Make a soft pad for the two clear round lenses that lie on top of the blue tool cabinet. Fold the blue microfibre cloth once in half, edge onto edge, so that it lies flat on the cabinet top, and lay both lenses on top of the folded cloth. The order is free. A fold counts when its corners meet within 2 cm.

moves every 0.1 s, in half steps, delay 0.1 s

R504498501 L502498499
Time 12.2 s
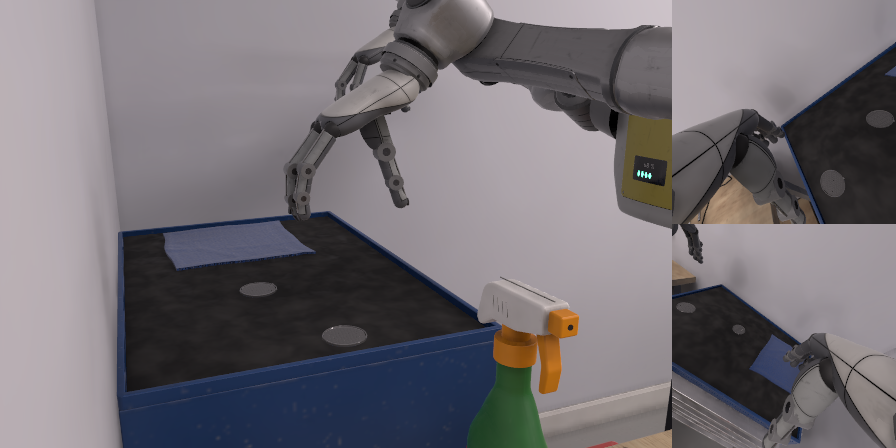C515 R520515532500600500406500465104t509490633i525612635m507613635r489613631e580484617 L506533416500600500594500535104t509510633i525388635m506387635r489387631e588502359

R495506497t501503501i500497501m500496500r500496500 L502500501t501496501i500504501m500504500r500504500
R482520489t501507501i500493501m500493500r500493500 L503504505t501493501i500507501m500507500r500507500
R462538480t502510500i500490500m500490500r500490500 L499508510500502500500t502491500i500510500m500510500r500510500
R444554471500498500500t502510500i500490499m500490500r500490500 L498512516t502490500i500510500m500511500r500510500
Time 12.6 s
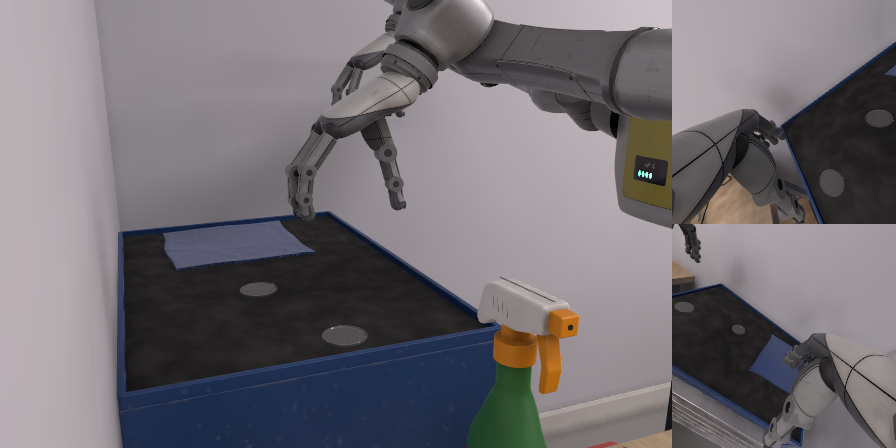C515 R517518531500600500406500466095t510495634i525606636m506607635r489608631e576488617 L506534417500600500594500535095t510504634i525394636m506393635r489392631e588502359

R433562466t502509500i500491499m500489500r500490500 L499518520500502500500t502490500i500510500m500511500r500511500
R431566463501498502500t501509500i500491500m500489500r500490500 L498522524500504500500t502490500i500510500m500511500r500511500
R433566464t502510500i500490500m500489500r500489500 L499524527t502490500i500510500m500510500r500511500
R435566464499498502500t502510500i500490500m500490500r500489500 L499526529500504500500t502490500i500510500m500510500r500510500
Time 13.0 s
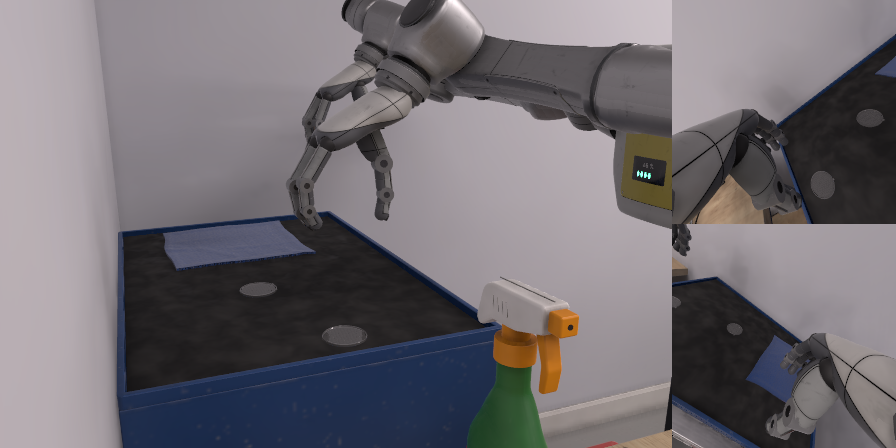C515 R502532523501600500407501464070t512507634i525594635m506593635r489594631e561503610 L504538422500600500595500532068t512492634i525407636m506407635r489406631e586504362

R438568467499498502500t501503500i500495500m500495500r500495500 L498528531502504501500t501497500i500504500m500505500r500505500
R440570470t501503500i500496500m500496500r500497500 L497528534502504501500t500497500i500503500m500504500r500503500
R445570473499498504500t500499500i500499500m500499500 L498528532499504502500i500503500m500501500
R453570475t500508500i500495500m500497500 L498526532499504502500t501488499i500508499m500504499
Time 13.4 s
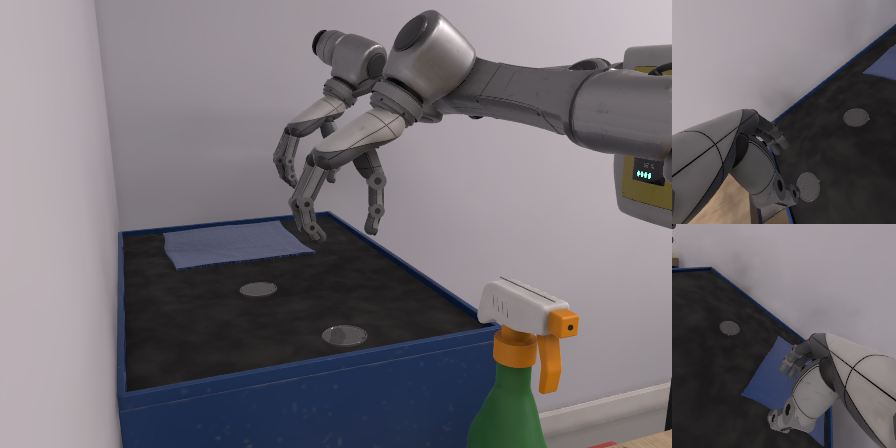C515 R488547517501600500407501463055t513514634i525586635m506585635r489586631e552514602 L503545429500600500596500530055t513485634i525414636m506415635r489414631e583508365

R462572480t500501500i500499500m500499500r500499500 L498526532500504500500t500498500i500501500m500501500
R469576484t500504500i500498500m500499500 L498528532500504500500i500498500
R474570487t500499500i500501500m500501500 L496526530500504500500
R480560489i500501500 L497524528502504501500m500499500e489514520
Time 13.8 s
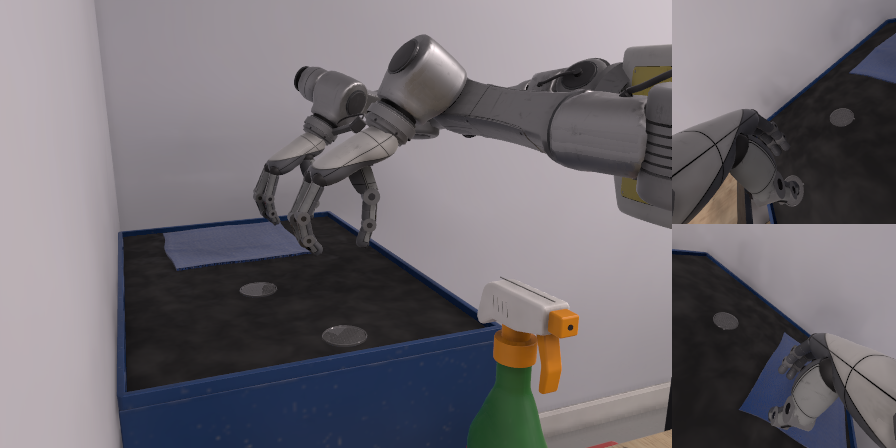C515 R480561513500600500407500462051t513517634i525584635m506584635r489585631e548524596 L502550435500600500596500527048t513481634i525417636m506416635r489414631e580512370

R487544493e496534484 L498522524502504501500e489510518
R497532497 L501518521
R501526498 L500512516499502502500
R502522501 L501508513
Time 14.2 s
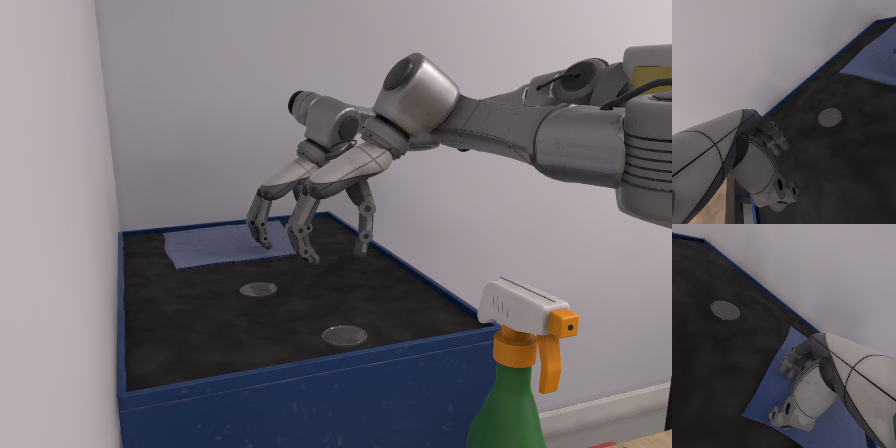C515 R476572511500600500407500462052t513517634i525584635m506585635r489585631e547530594 L501556441500600500597500525051t513483634i525416636m506415635r489414631e577515374

R502516501
L502500501
hold
hold
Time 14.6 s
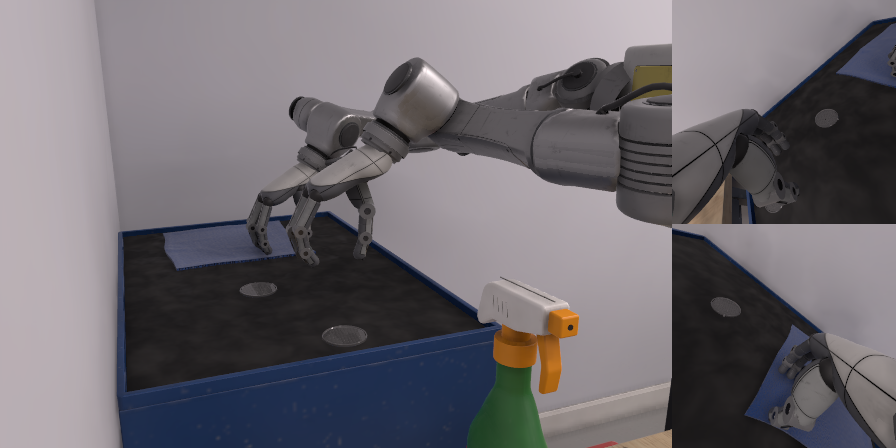C515 R476574511499600500407499462052t513517634i525584635m506585635r489585631e548531594 L500557443500600500597500524051t513483634i525416636m506415635r489414631e577515375

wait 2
L502498499
L505498497
hold
Rt500501500
Ri500501501
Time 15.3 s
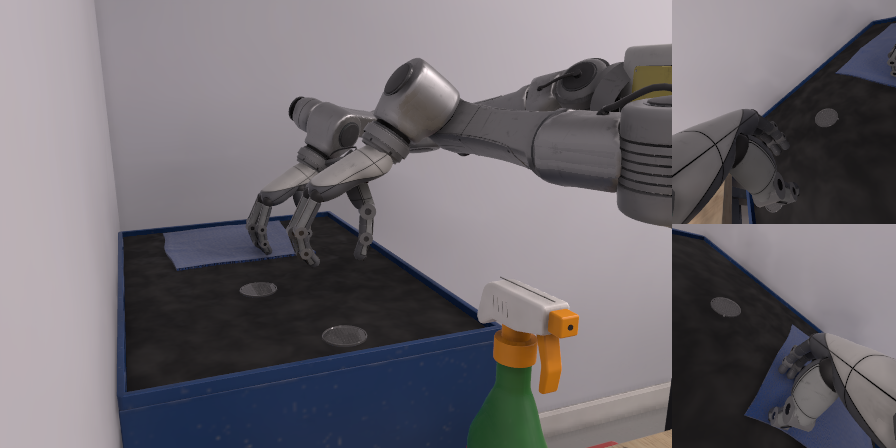C515 R476574511499600500407499462052t513517634i525584635m506585635r489585631e548531594 L501557443500600500597500524051t513483634i525416636m506415635r489414631e577516375

hold
R507506496
R523506483501504498500
R539506469501508498500i501501500
R555504455501510498500
R566504445501510498500i501500499 L502496499
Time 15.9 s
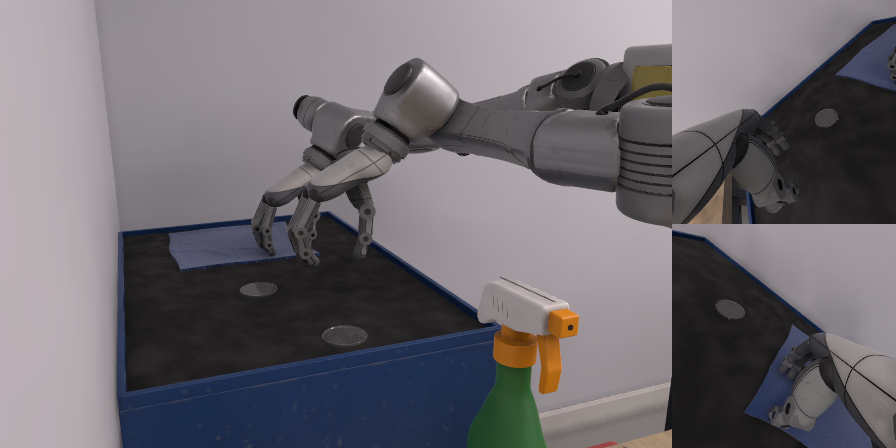C515 R480574508499600499406499465051t513518634i524586636m506585635r489585631e547532593 L501557443500600500597500524051t513483634i525416636m506415635r489414631e577516375

R569504444501510498500t500499500m501500501
R568504446501510498500e481524462 L502498499
R558502453501510498500
R547498463501508498500i500499500 L501500502
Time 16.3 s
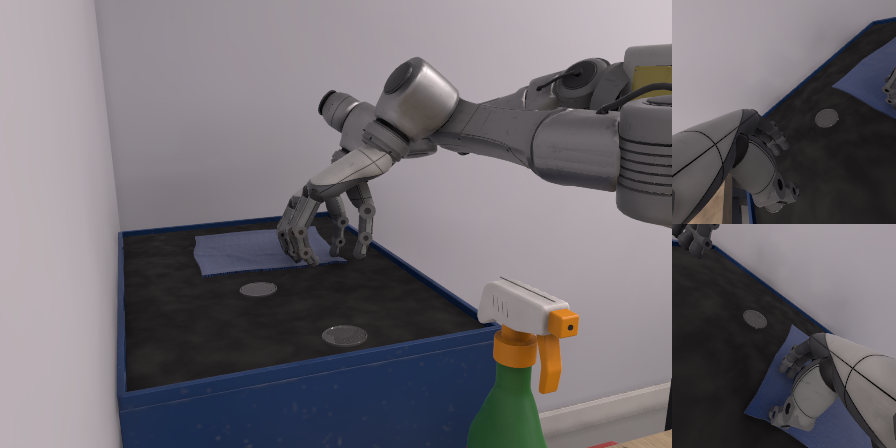C515 R493574497499600499404499473051t513518634i525586635m507585635r489585631e544534587 L501556442500600500597500524051t513483634i525416636m506415635r489414631e577515375

R526484480t500499500m500499500 L494502515
R506472502t500498500 L487504532
R482468530t500499500 L479506555
R463474552 L471510571
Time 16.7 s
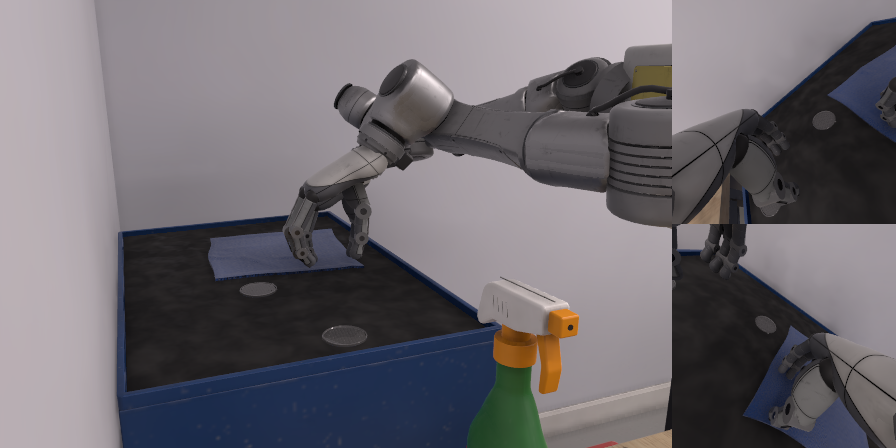C515 R498572493500600500403500476052t513517634i525585635m507584636r489585631e541534584 L499557446500600500597500524051t513483634i525416636m506415635r489414631e575516378

R451480568 L467514578500502500500e467502578
R446484572 L464514580e470500583
R446488571 L465514578e473504588
R447494569 L465516576e479506588
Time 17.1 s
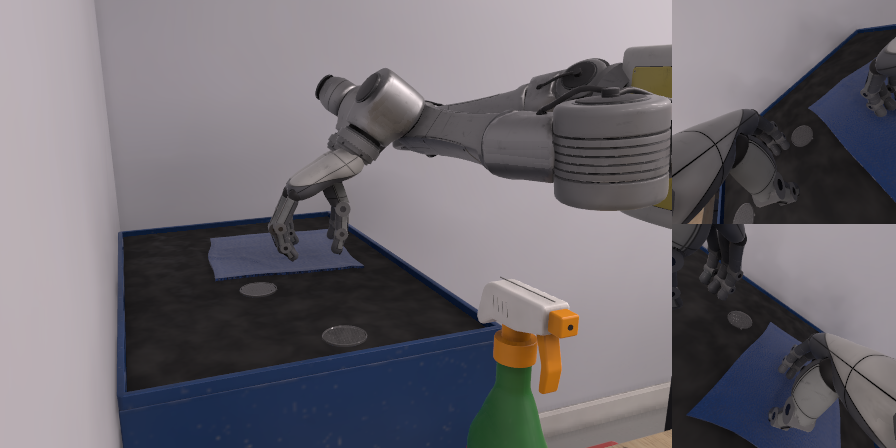C515 R488567506501600500403500476052t513517634i525585635m507584636r489585631e546529593 L491560462501600500597499523051t513483634i525416636m506415635r489414631e568516394

R452500566 L469520570e484508585
R452504564 L472520567e488508584
R454508562501502502500 L472522565
R458512557 L474524557
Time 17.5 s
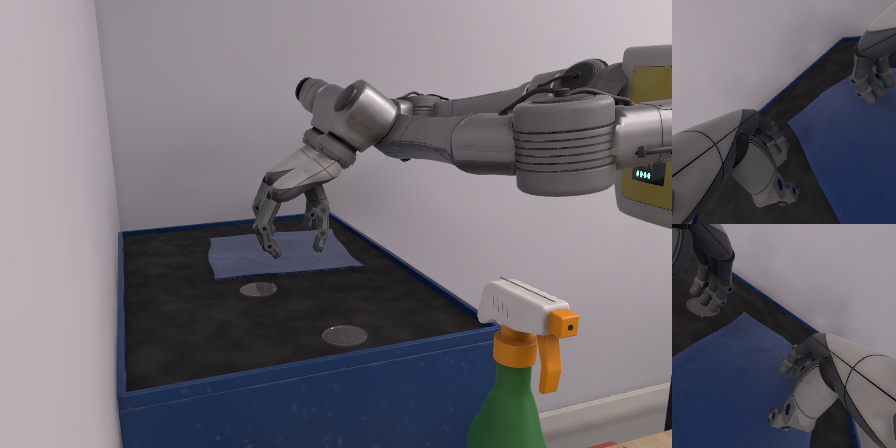C515 R476568521501600500403501476052t513517634i525585635m507584636r489585631e550526599 L484565478501600500597499523051t513483634i525415636m506415635r489414631e564517412

R465510547e509512506 L482522545
R475506533 L488516530e500496548
R489502518 L494508513e499486527
R499498504 Le499488512
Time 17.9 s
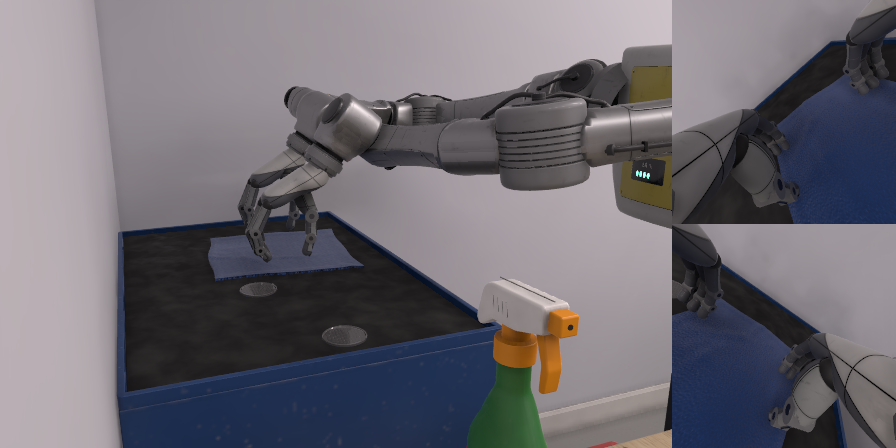C515 R468570531500600500403500477052t513517634i525585635m507584636r489585631e553527601 L479570488501600500597499523051t513483634i525415636m506415635r489414631e564518426

hold
L504498499
hold
R502498501
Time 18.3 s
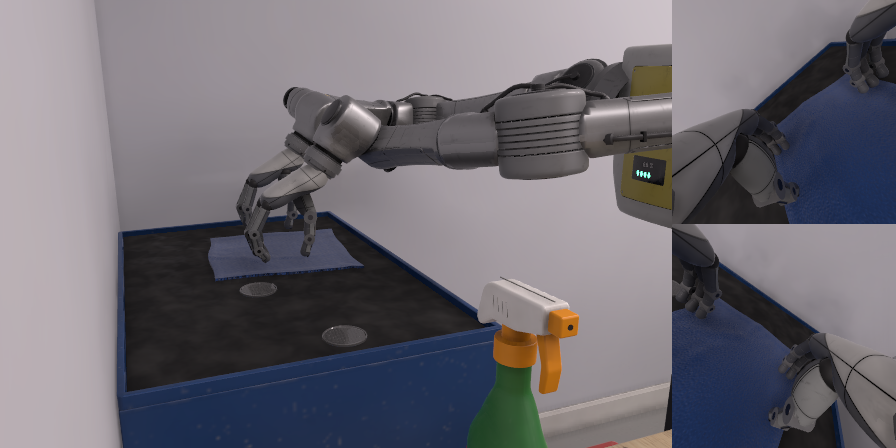C515 R468570532500600500403500477052t513517634i525585635m507584636r489585631e553526601 L479570489500600500597500523051t513483634i525415636m506415635r489414631e564516426

hold
hold
R505496497
R507494498 L505496497
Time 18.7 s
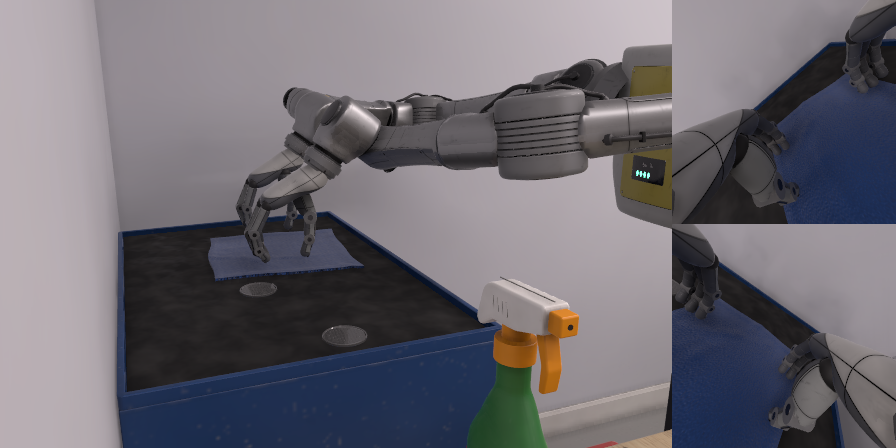C515 R468570532500600500403500477052t513517634i525585635m507584636r489585631e553526601 L479570489500600500597500523051t513483634i525415636m506415635r489414631e564516426

hold
hold
hold
R502508494 L503508497
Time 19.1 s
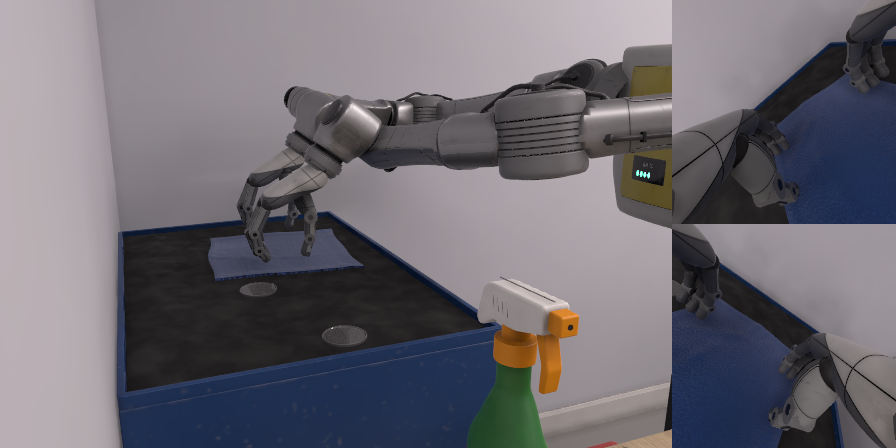C515 R468570532500600500403500477052t513517634i525585635m507584636r489585631e553526601 L479570489500600500597500523051t513483634i525415636m506415635r489414631e564516426

R500518492500498500500 L503518495500498500500
R500522494 L503522495
R501518496 L502518499
R505510497 L504510499
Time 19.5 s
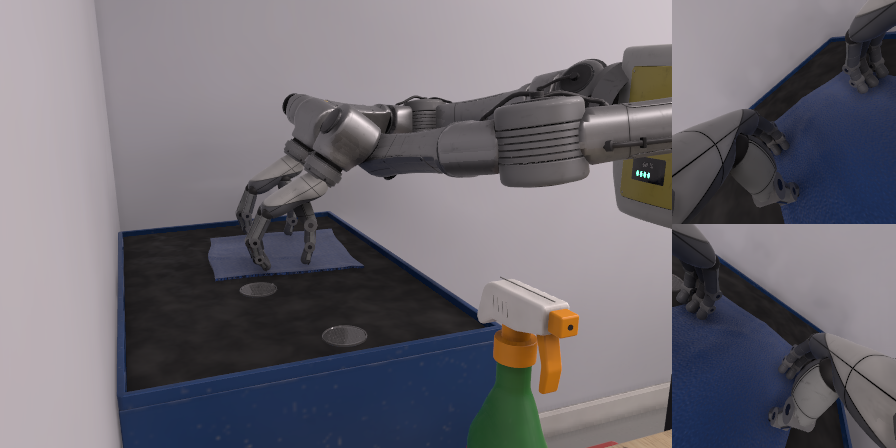C515 R467574531500600500403500476052t513517634i525585635m507584636r489585631e553528600 L479574488500600500597500524051t513483634i525416636m506415635r489414631e564518426

Rm499501500
R502502499t500501500
Ri499500501 L502504499t500501500
hold
Rt500502500i500499500m500499500r500498500 Lt500498500i500502500m500501501r500502500
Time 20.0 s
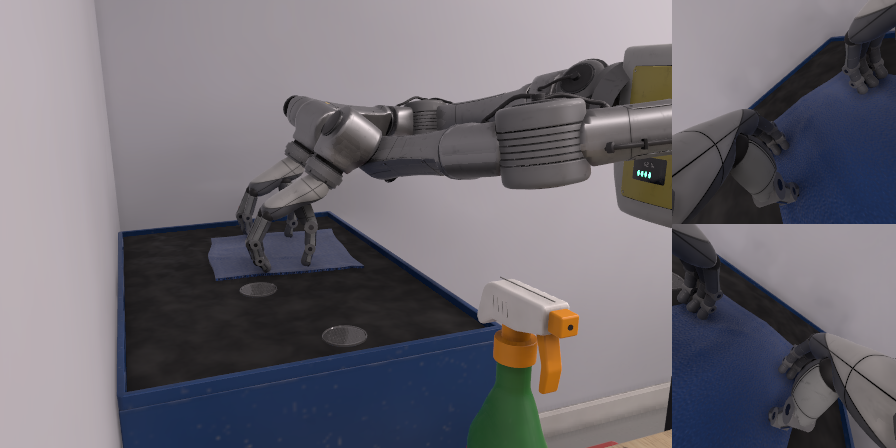C515 R468574531500600500403500476052t513517634i525584635m506584635r489585631e553529600 L479574488500600500597500524051t513483634i525415636m506415635r489414631e564519427

Rt501505500i500495500m500495500r500495500 Lt501495500i500505500m500504500r500505500
R502504499i500494500r500495500 Lm500505500
Rm500495500r500495500 Lt501496500i500505500m500505500r500505500
Rt501504500i500494499m500495500r500495500 Lt501496500i500506500m500505500r500505500
Ri500494499r500495500 Lm500504500r500505500
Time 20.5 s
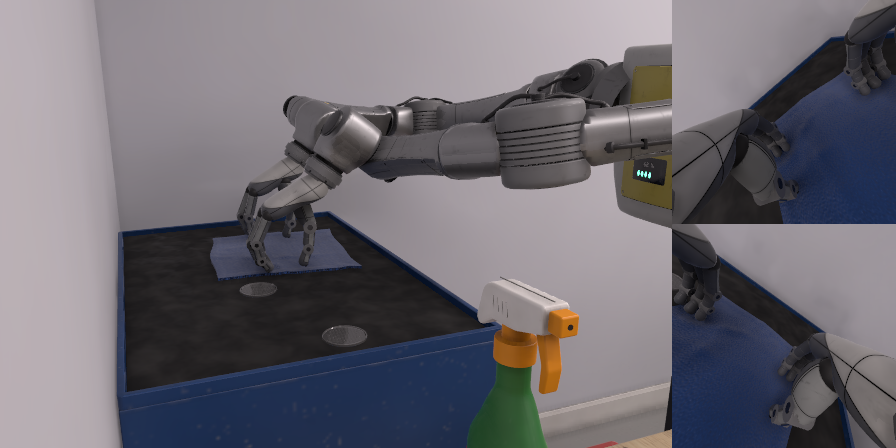C515 R468574531499600500403499476043t514520634i525580636m506579635r489580631e553529600 L479574488500600500597500524043t514479634i525420636m506420635r489419631e564519427

Rt501504500i500495500m500496500r500495500 Lt501496500i500506500m500505500r500505500
Rt501504500i500497500m500496500r500495500 Lt501496500i500506500m500504500r500505500
Ri500496500m500496500r500495500 Lt501496500i500506500m500504500r500505500
Rt501504500i500496500m500496500r500495500 Lt501496500i500506499m500504500r500505500
